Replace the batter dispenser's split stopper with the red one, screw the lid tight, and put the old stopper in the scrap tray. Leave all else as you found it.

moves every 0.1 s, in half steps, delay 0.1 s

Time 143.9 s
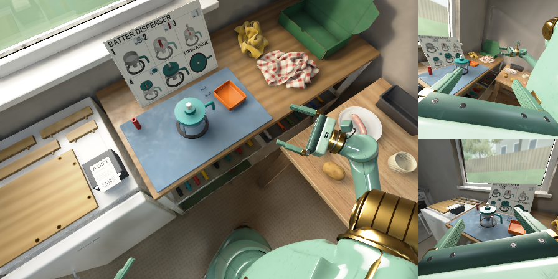C567 R552654328409507542540480590110e609670236 L465648231550507586586504449110e455649113

hold
R500498500 L500498500
Re501506501 Le497504500
Re504514504 Le493508498
Re504520507 L501498499e490514498
Re505526509 Le487516498
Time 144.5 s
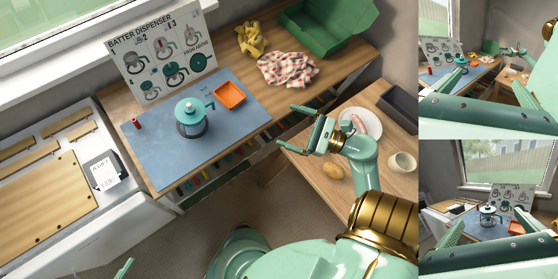C567 R552654328409507542540480590110e609673237 L465648231550507586586504449110e454651113

Re505530512 Le486520499
Re508532514 Le484522501
R500496500e509534516 Le482522501
Re508536517 Le482522501
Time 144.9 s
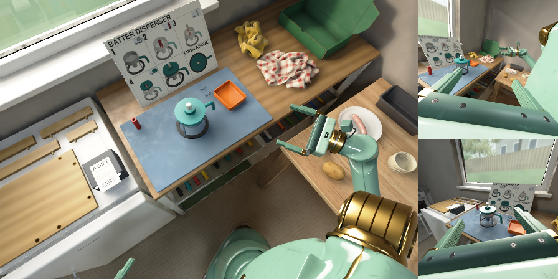C567 R552654329409507542540480590110e611680240 L465648230550508586586504449110e451655113

Re508536517 Le483524502
R500500500e506532516 L500498500e483522502
Re506530516 Le484522504
Re505526514 Le486520502
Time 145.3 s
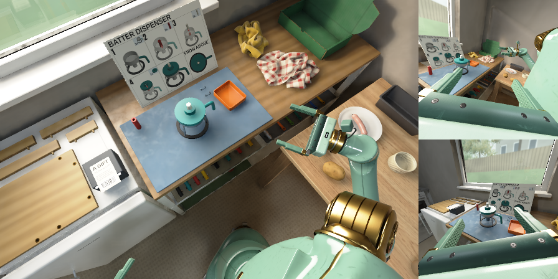C567 R552654328409507542540481590110e613687243 L465648230550508586586504449110e447660113

R500500500e504522513 L500500500e489516502
Re503516509 Le491512503
L500502500
hold
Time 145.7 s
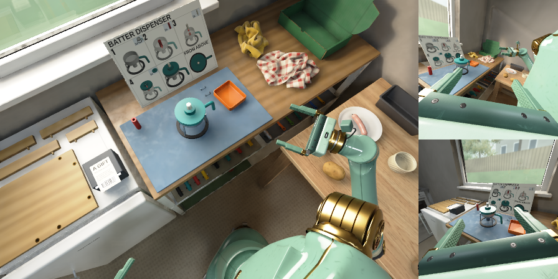C567 R552654328409507542540480590110e613690246 L465648231550508586586504449110e445662113

hold
hold
L500500500
B501500496
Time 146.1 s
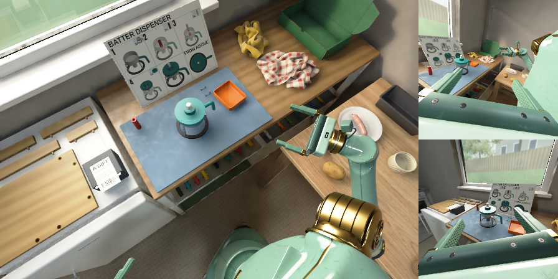C567 R552654328409507542540480590110e613690245 L465648231550507586586504449110e445663113

B505499487
B510497475
B515495463
B519494451
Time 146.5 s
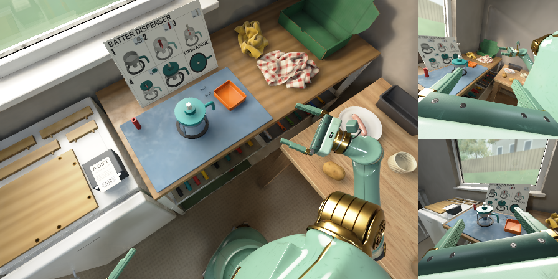C567 R558654330412507547545480587110e614690244 L465648237555507583583504445110e440663119

B522493441
B525491433
B528490428
B529490424
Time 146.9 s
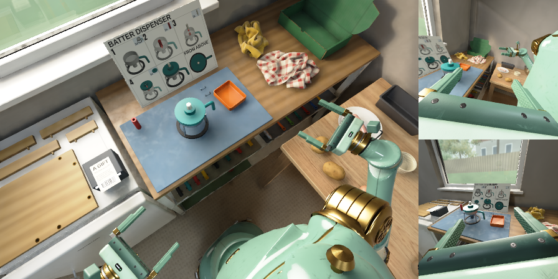C567 R578654335424507564562480576110e615690239 L468648263571507570570504428110e418663156

B529490423
B528490425
R501500499 B527491429
B525492434
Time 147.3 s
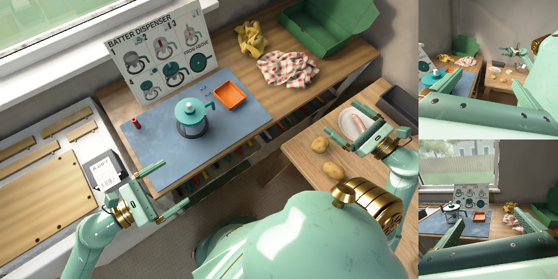C567 R601654335440507580578480560110e615690233 L477648290585507552552504415110e405663196

B522493443
B519494453
B515495463
B510497475
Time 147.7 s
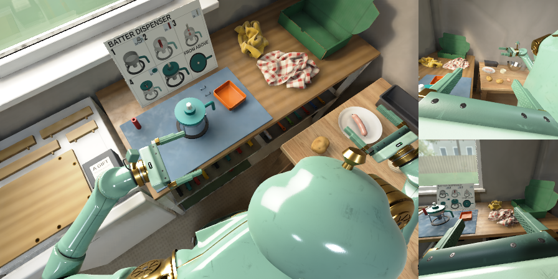C567 R615655333452507588586480548110e614690230 L487648307592507539539504408110e401663224

B504499488
hold
hold
hold
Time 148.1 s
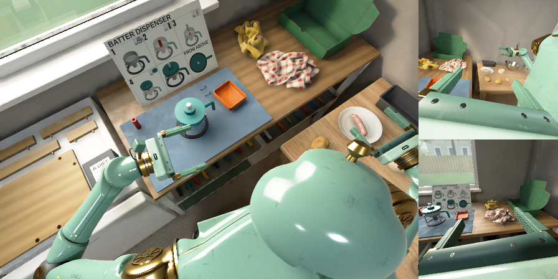C567 R617654332454507589587480546110e614690229 L488648308593507537537504407110e401663228

hold
R486502508497494500493 L498504507498508507494
R468506516493486498487 L498510515498518515489
R442514532486476497500 L499518531496532528500
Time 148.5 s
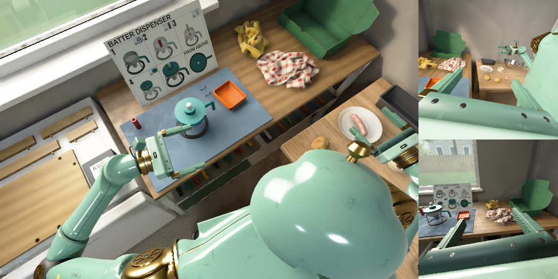C567 R614655334450509586584481551097e617689231 L488649310594513531531505405099e401662233

R421520544480466494493 L496528542496544539494
R403524552476456492500 L492534551497552549500
R393528553475452491494 L488538555499558555495
R390528552474452489500 L485538557506560557500
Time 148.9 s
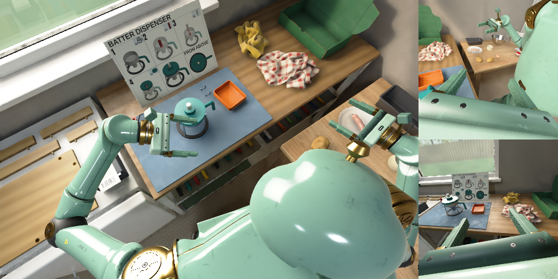C567 R594660344428525565564487576084e635685247 L486657321589545495491506401088e405655262

R389528551475452488494 L484536559512560557494
R391526550478454485500e552450656 L482536560518560554500
R392526551481456485495e529446661 L481536564525560553495
R396524547486464485500e503450647 L480534570531560548500
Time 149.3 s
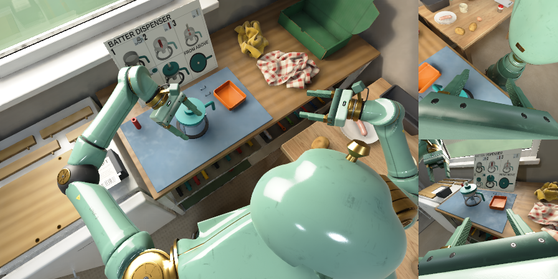C567 R569667356414541531533497594073e647674280 L482665334556577469446505416077e418635288

R395524543491470484494e477464634 L480530576536560545494
R394526541495476486500e447488620 L480530576542560540500
R391526544499480487494e425504610 L480530576547562536500
R387526542500480489500e411508599 L483528573546558529500
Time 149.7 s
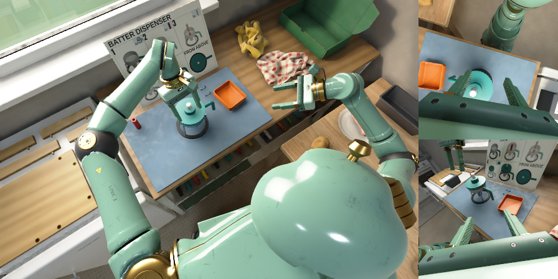C567 R546673365415552512513500599061e636670307 L478671350516596478413503450071e434621299

R387526540500480489495e402504591 L488524566542550521500
R390526537500480489500e398498581 L493518548532538514500
R390530534499482487492e395492572 L497514530522524509500
R395534531502482487500e396486561 L501508516513512505500
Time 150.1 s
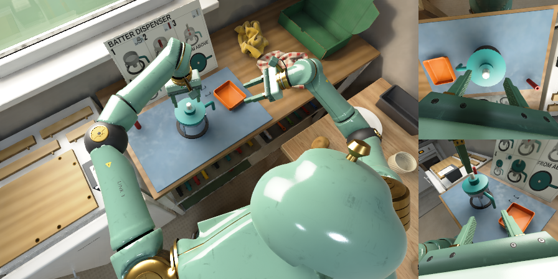C567 R523679373419559498498500600048e614670324 L476675361500600499403500477071e438620301

R406538528503480489500
R421548518506482492500
R437554509507484493500
R459548503507488496500
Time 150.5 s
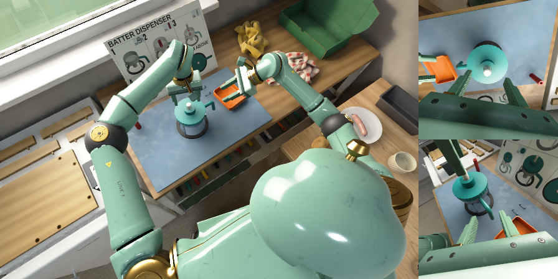C567 R505690378425565489484498599048e596667332 L476676362500600500402500479071e438621301

R477534499507494499503
R489518497
R497504497501498499496
hold
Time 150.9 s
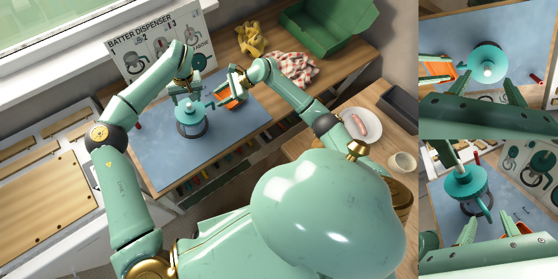C567 R502695378426566489481495598046e593668332 L476676362500600500402500479071e437621300

R500498500500500500500
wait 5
R500498497
hold
hold
hold
